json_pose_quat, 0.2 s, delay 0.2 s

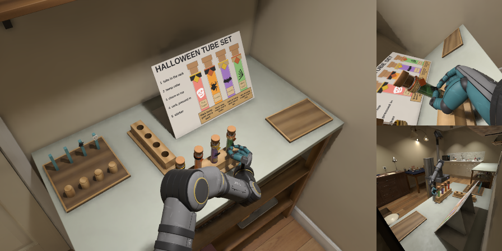R 407 -497 94, 100 -1 -6, -3 -93 -37, 3, tips 15 26 90, 15 47 92, 5 37 57. Base. Camera -68 28 960, 55 -39 -74, -58 -82 0
{"arm": {"position": [0.407, -0.497, 0.094], "rotation": [0.125, -0.716, 0.139, -0.673], "gripper": 0.003, "thumb": [0.015, 0.026, 0.090], "index": [0.015, 0.047, 0.092], "middle": [0.005, 0.037, 0.057]}, "base": [0.000, 0.000, 0.000]}

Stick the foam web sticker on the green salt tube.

{"arm": {"position": [0.409, -0.497, 0.093], "rotation": [0.126, -0.716, 0.138, -0.672], "gripper": 0.006, "thumb": [0.015, 0.024, 0.090], "index": [0.015, 0.048, 0.092]}}
